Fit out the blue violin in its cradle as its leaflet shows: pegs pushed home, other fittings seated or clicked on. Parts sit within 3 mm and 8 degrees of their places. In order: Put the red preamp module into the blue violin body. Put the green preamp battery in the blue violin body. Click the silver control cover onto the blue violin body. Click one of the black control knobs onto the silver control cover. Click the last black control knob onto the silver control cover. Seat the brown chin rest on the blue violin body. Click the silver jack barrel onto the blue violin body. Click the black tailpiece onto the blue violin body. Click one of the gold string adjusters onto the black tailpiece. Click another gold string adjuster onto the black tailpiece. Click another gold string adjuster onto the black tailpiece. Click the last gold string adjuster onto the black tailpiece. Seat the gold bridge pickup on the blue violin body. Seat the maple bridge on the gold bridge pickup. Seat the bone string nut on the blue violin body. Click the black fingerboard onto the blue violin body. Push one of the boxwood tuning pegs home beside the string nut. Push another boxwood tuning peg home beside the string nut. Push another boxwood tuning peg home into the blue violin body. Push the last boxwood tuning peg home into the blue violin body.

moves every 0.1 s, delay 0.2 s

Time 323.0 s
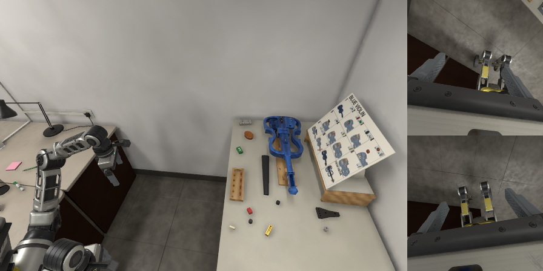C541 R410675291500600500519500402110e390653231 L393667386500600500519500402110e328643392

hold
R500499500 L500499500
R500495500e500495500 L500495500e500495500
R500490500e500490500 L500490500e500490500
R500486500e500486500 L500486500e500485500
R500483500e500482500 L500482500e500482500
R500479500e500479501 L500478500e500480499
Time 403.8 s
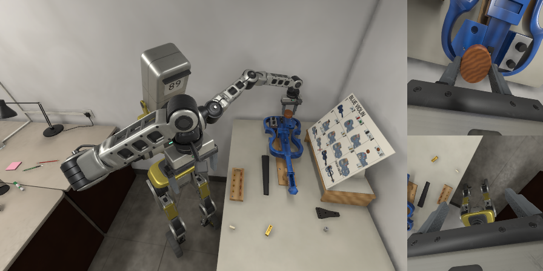C541 R485613334500600500417500444110e420590329 L621700513500600499401500515053e552629497

L506515501
L501509502
hold
L499500501500500500500
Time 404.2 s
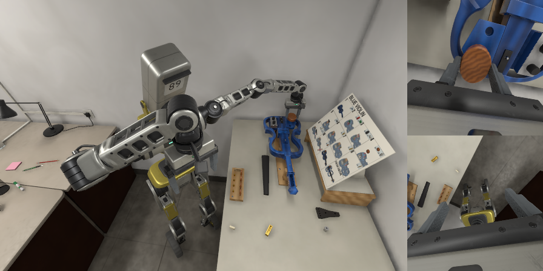C541 R485613334500600500417500444110e420590329 L625706513501600500401501517053e558636491

hold
L500500500
L500500499500500501500
L500501498
L500503499500499501500
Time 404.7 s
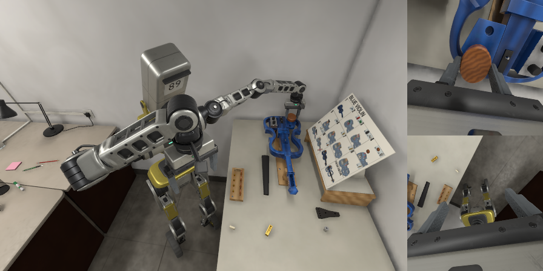C541 R485613334500600500417500444110e420590329 L625706513500600500401500517053e558636490

L500503500
L500504500501500500500
L500505500
L500505500
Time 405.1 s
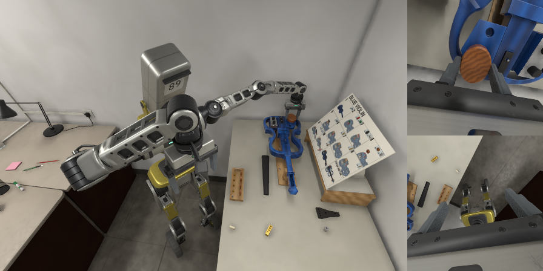C541 R485613334500600500417500444110e420590329 L625708513499600500401499517053e559637489

L500505500
L500505500
L500506500
hold
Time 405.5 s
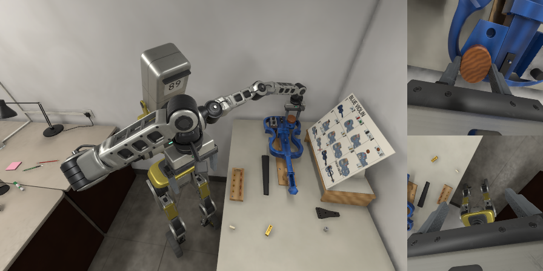C541 R485613334500600500417500444110e420590329 L625709513500600500401500516053e559638489

hold
hold
L500504499
L500502499500500500514
L500501499500500500511
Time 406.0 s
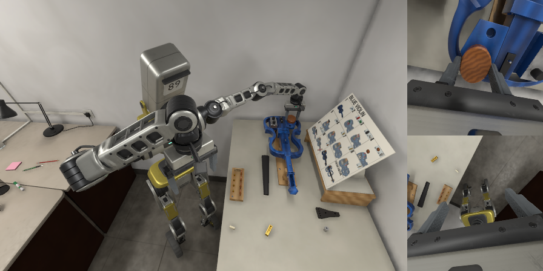C541 R484613333500600500417500444110e420590329 L625709513500600500401500516053e559638488

hold
L500500500
L500498500
L500492500
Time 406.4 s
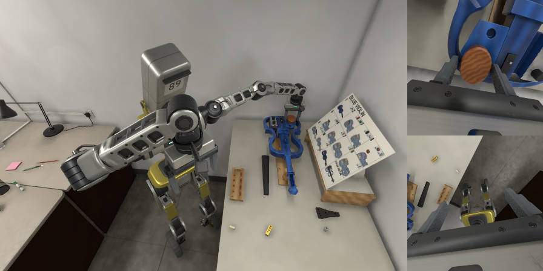C541 R485613334500600500417500444110e420590329 L625710513500600500401500516064e559637489

L499486499
L498485491499499500500
L498488478499498500469
L497493463499496500500
